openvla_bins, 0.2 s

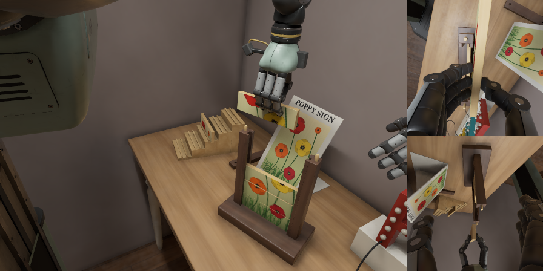R 351 13 494, -51 48 72, -58 43 -70, 126, tips 0 -75 145, 23 74 147, 0 74 147, -23 74 147. L 167 -73 627, -1 85 53, 69 -38 61, 7, tips 0 14 145, 23 -10 148, 0 -11 146, -23 -11 147. Base. Camera 1399, 0 -85 -53

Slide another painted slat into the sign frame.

128 128 128 128 128 128 255 128 128 128 128 128 128 128 128 128 128 128 128 137 140 110 127 126 127 0 128 128 128 128 128 128 128 128 128 128 128 128 128 128 128
